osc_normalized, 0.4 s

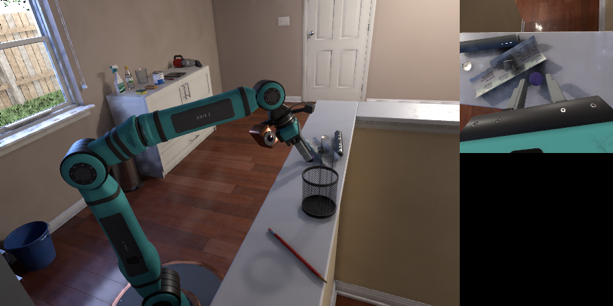R 195 545 1148, 25 43 -87, 87 -50 0, 39. Camera 881 75 1605, -84 27 -47, 36 93 -11

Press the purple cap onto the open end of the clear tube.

[0.003, 0.005, -0.012, -0.002, 0.003, 0.001, 0.30]
